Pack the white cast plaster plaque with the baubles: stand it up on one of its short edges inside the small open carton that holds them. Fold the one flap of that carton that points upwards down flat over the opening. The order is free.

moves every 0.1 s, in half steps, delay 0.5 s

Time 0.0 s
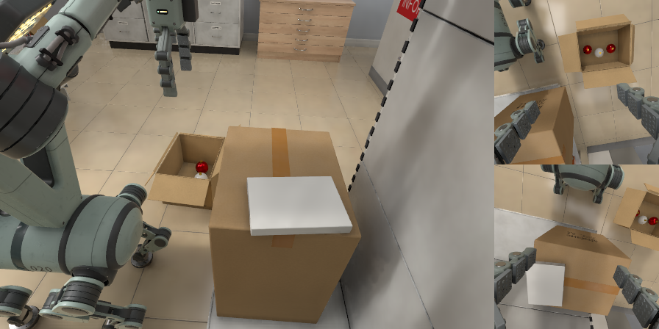C541 R465557381500600500505500600116e439534309 L434575484500600500505500600116e359542513

hold
R504514500502504499500e499500492
R513534499504510500500e496502480
R526552496509520501500e490500465
R542564492515532500500e493508455
R556562488522544500500e499526451
R564554487526550500500
R568542486526554500500
R569528485525556498500
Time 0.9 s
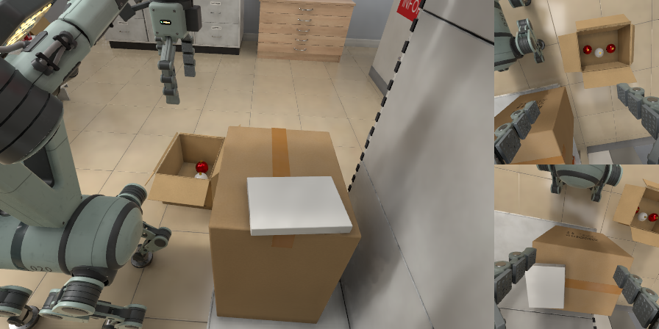C541 R467562381500600502511498599116e438534307 L434575484500600500505500600116e359542513

R572522486525556498500
R572520486528556500500e501538470
R572522486527554498500
R571522484525554498500
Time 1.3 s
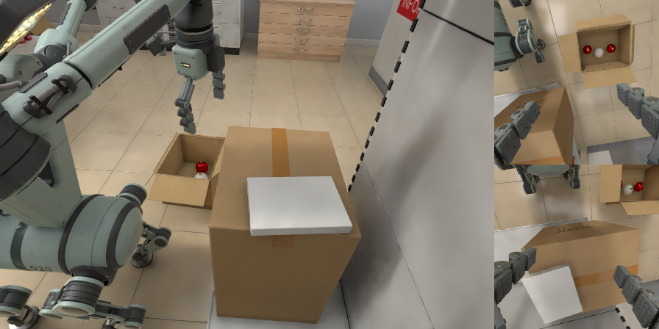C541 R480575378503598518543483589116e438539297 L434575484500600500505500600116e359542514

R571522484525556498500
R571522484527556498500
R571522484527554498500
R571524484525554498500
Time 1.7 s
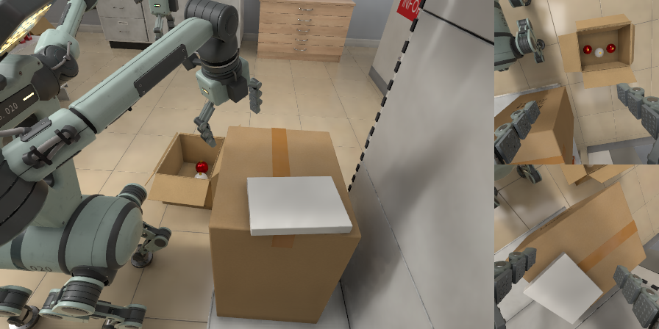C541 R496580375514593533575468558116e438546290 L434575484500600500505500600116e359542514

R571524484525556498500
R569524485526556500500
R571526484526556500500
R571530484525556498500
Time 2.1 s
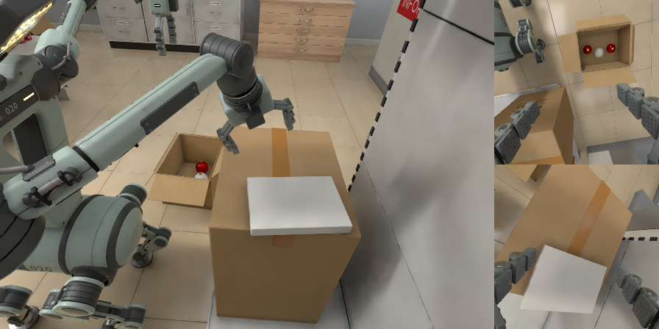C541 R511585372530586542591461515116e438553285 L434575484500600500505500600116e359542514

R571530482525554497500e510508515
R572528482525554498500
R571526482525556498500
R570530480525556498500
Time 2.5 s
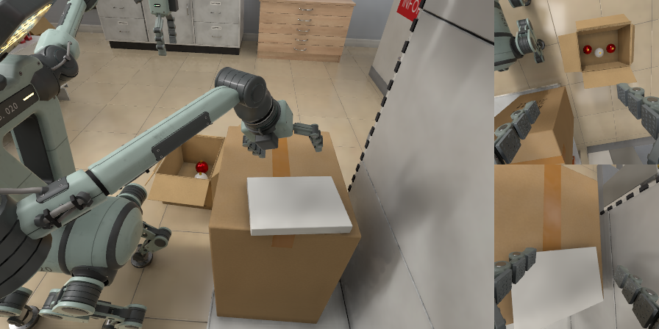C541 R527591368547578541588463469116e438557284 L434575484500600500505500600116e359542514

R571532482525556498500
R573532483525556498500
R566528488523552497500
R558524488519546499500
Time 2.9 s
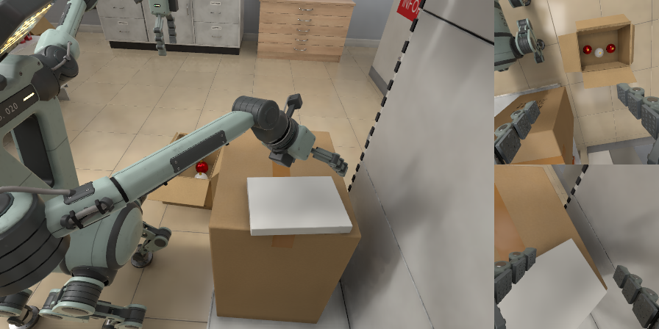C541 R543597364563571532566473430116e440560287 L434575484500600500505500600116e359542513

R544516491514536498500
R528508495510524498500
R514502498504512499500
R506500500
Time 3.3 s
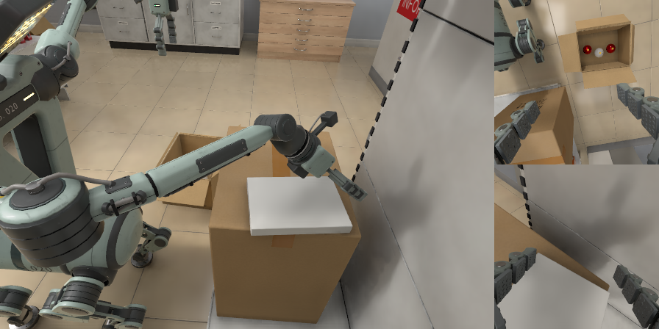C541 R559604360573566517530490405116e445564297 L434575484500600500505500600116e359542513

R502500499500502500500
hold
hold
R498506501
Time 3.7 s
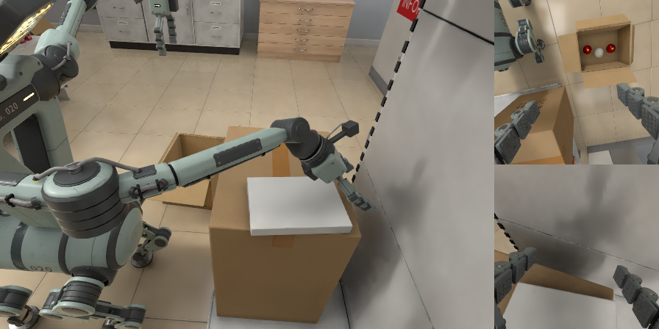C541 R567607358576565506507500400116e448567309 L434575484500600500505500600116e359542513

R498514501
R497532499
R493548499
R484548498
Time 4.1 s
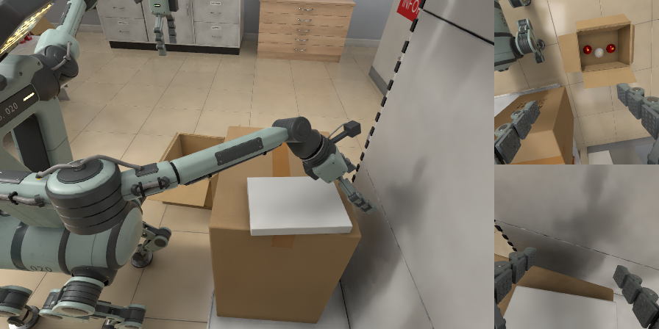C541 R568607358576565505506500400116e448567311 L434575484500600500505500600116e359542513

R474532495499504498500
R464516485500510500500
R456506472501516502500 L500500500500500500460
R449506465501522502500 L505506496499500498460e497494497
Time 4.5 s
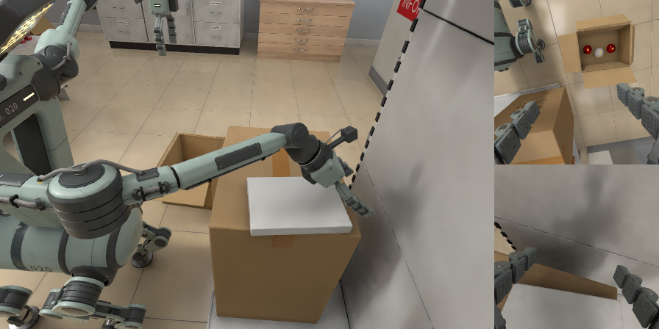C541 R567612358576565505506500400116e448569310 L434575484500600500505500600116e359542513

R446506463501526502500 L511516489497502497460e493482492
R446506463501528502500 L523532478492502497500e493470488
R445506466501528502500 L540550465487502494500e509484494
R442508469501528502500 L550568452479504491463e525520509
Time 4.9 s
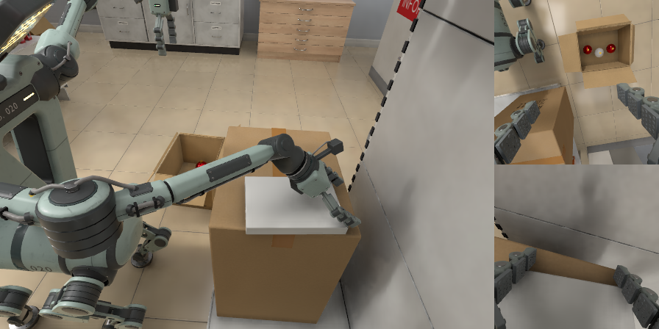C541 R561618356577564501501500400116e447571304 L434575484500600500505500600116e359542514

R439508473501528502500e494490485 L555580439476504488500
R438508473501528502500e496490489 L555586428474504489500
R436510476501528502500e497494493 L552586416470502489500
R435510479501528502500e499496496 L548582410467500487500
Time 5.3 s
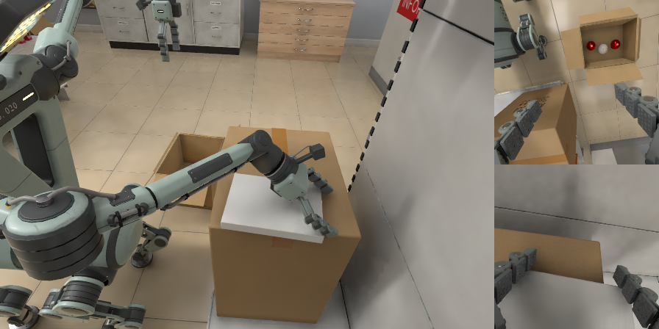C541 R549618348576564487483500402116e445569296 L437580481502600496506504600107e358538512

R435508483501528504500 L544574407465500488500
R437506489501528504500 L538568401463498489500
R437506493499528503500 L531564395461496488500
R445506496499524503500 L523556387457494489500e520598503
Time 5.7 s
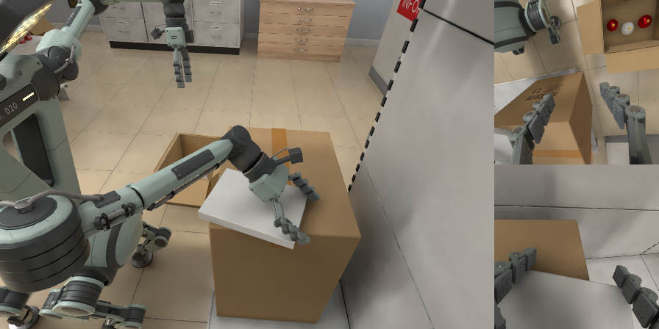C541 R536618342572563472464501407116e443566292 L449597467508597478510521597075e366545515

R459508499499516503500 L519546380451490492500e514576497
R476500499499510503500 L514534380449488490500e506572493
R488486498 L505526384445484492500e496580489
R498460494 L502510392443480493500e488582486
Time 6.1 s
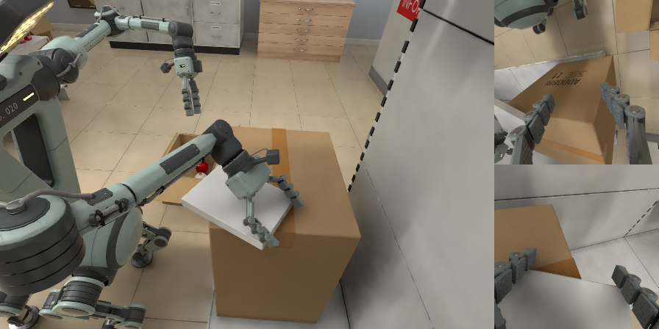C541 R523618339565564459446501416116e442565290 L457614447516587454511545589075e375564519

R499434487 L497494402442478495500e481586480
R493418483 L495480413441476498500e475586476
R485406478 L495470429441474498500
R476400473 L498468442448476499500
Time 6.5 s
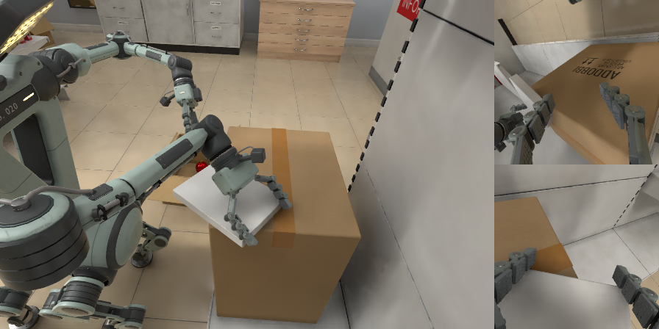C541 R516617338560564452437500422116e443565292 L461623421525565428509573568075e378585518

R472398473 L506474450455478501500
R472398473e469442476 L514486454466482501500
R472400473500502500500e462430481 L521502457478488500500e530540473
R477418479e465434488 L520510464489494500500e528536474
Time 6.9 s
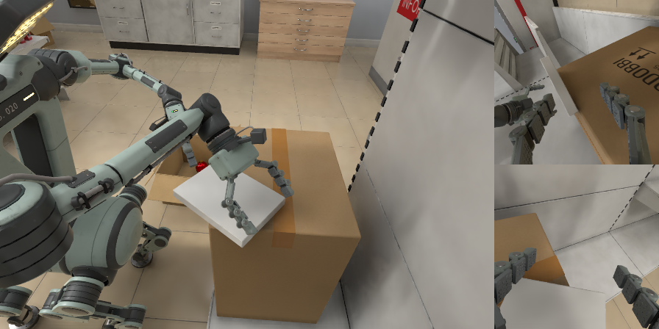C541 R514602335560564452437500422116e441559289 L460622401540529413502595532075e375603514

R484446487e472448494 L515510472e514538471
R493472492e482468499 L509508485e504526479
Re494486500 L504504494
L502502499
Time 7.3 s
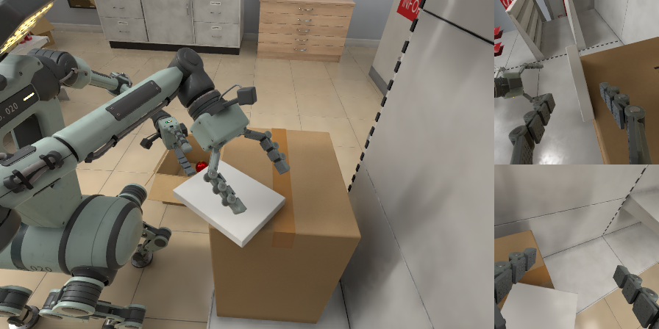C541 R508580329560564452437500422116e435548283 L462618390553502415500600503075e372619506

hold
L500500500500500500485
L504500494
L510500487
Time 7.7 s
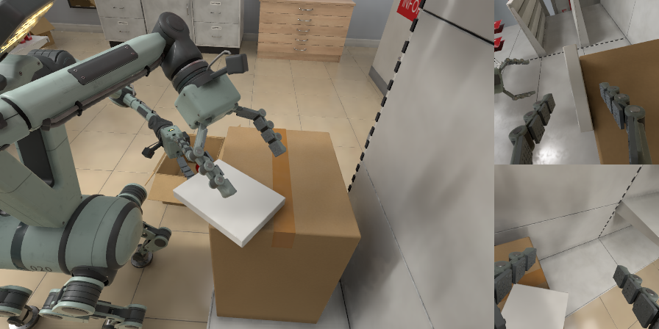C541 R505569327560564452437500422116e429536281 L465619385555500416500600500075e376627501

L523502476
L534502462
L538502455
L533502459500498500460
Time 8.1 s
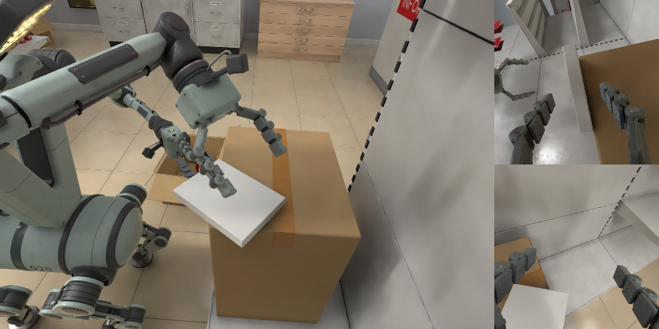C541 R505569327559564452437500422116e429536281 L465619385555500416500600500075e376627501

L522502469501498502460
L513502480501500502460
L507502491500500500460
L503500497500500500471
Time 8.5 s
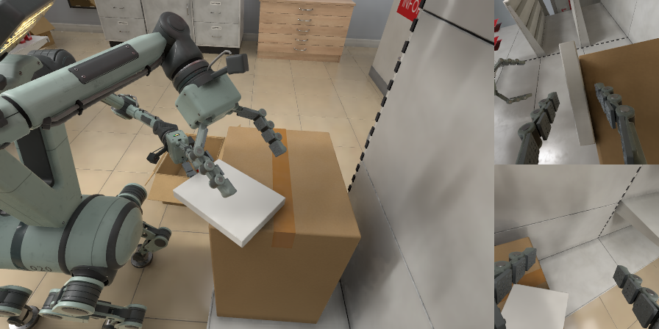C541 R505569327559564452437500422116e429536281 L471620378554500416500600500060e380635492

hold
hold
hold
hold
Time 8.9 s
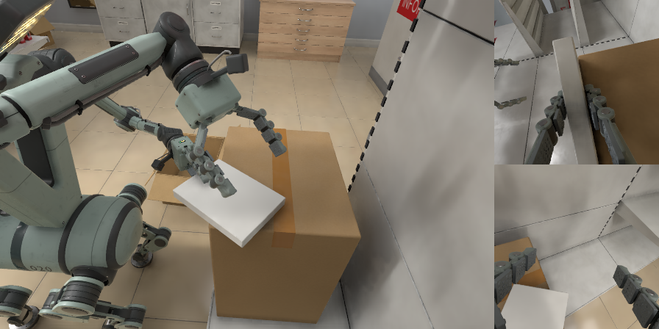C541 R505569327559564452437500422116e429536281 L475620372555500416499600500025e384643482

hold
R500500500 L502502499500500500500
L502498499
L502494499
L502482499
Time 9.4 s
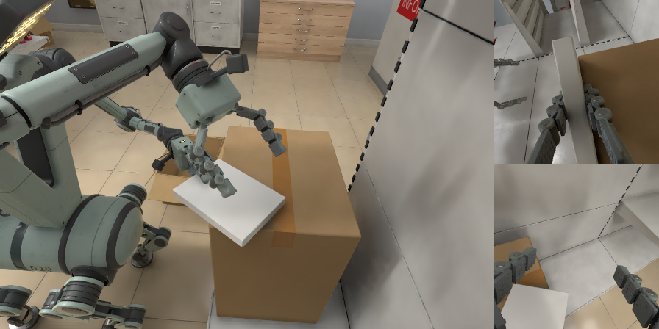C541 R505569327559564452437500422116e429536281 L476620372555500416500600500024e384643481

L502464499
L500458500
L500464500
L499474498
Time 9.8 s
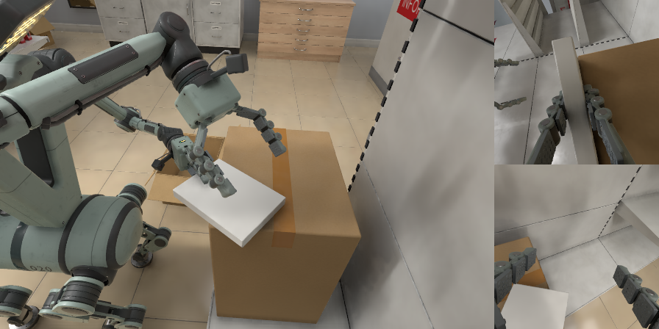C541 R505569327559564452437500422116e429536281 L476620372555500416499600500024e384643481

hold
hold
L497490499495500493500
L497490499494500491500
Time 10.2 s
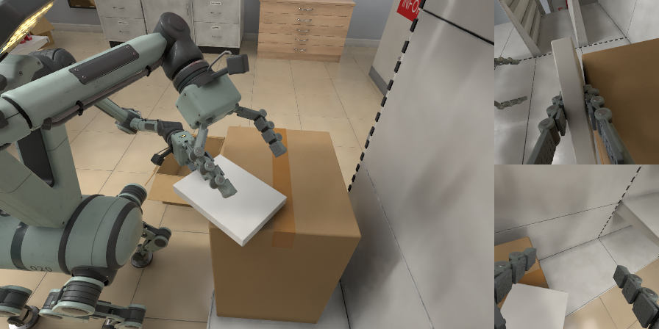C541 R505570327559564452437500422116e429536281 L476616372555504416496600503024e386644479

L495490504496502491500
L493488514499506492500
L488478535507512491500
L480470558514518488500e515408595
